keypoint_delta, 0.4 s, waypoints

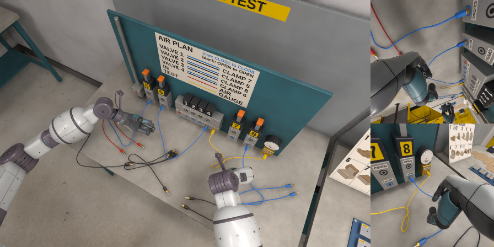R 192 1052 300, -15 95 29, 99 12 10, 8, tips 24 38 133, 26 79 136, 9 54 93. L -180 1018 518, 96 3 -29, 3 -100 -1, 9, tips 24 -37 133, 26 -79 135, 9 -54 93. Base. Camera 1949, -3 88 47, 100 3 0

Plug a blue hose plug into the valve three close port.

R452540472498504486483498505t500499500i500500500m500501500 L426501543500496500499505500t500500500i500499500m500500500 B500500500
